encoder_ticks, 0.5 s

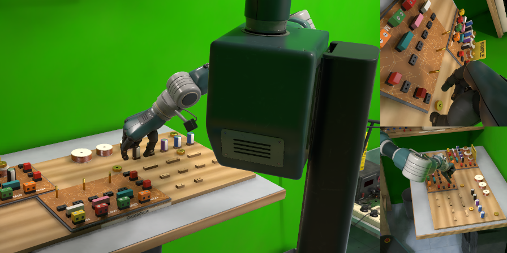R joints 6 88 -38 122 43 -27 3, 433 -319 89, 27 -28 -92, 69 73 -2, 25, tips 16 19 124, 15 75 125, 6 43 74, -10 40 66, -21 39 59. Torso joints 786. Base. Camera -150 931 705, 31 -88 -36, -94 -35 4
2120,3044,1614,3432,2532,1736,2081,25,16,19,124,15,75,125,6,43,74,-10,40,66,-21,39,59,786,0,0,2048

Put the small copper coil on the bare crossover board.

2223,2973,1643,3182,2995,1658,1735,25,15,19,124,15,75,125,6,44,74,-10,40,66,-21,39,59,786,0,0,2048
